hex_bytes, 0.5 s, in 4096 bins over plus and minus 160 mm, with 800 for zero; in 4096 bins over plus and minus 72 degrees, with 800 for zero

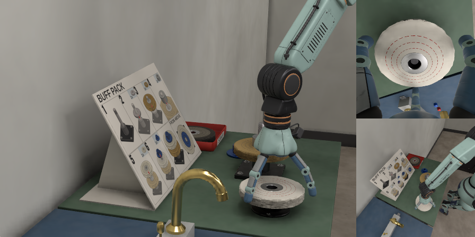R 222 525 1270, -1 100 0, 26 0 -97, 142, tips 0 -88 143, 78 44 142, -77 44 143. Base. Camera 580, 0 27 96, 100 -1 0

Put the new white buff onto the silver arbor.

8008008008008008001208007CF7EE7A67D081E8597D181E800800800
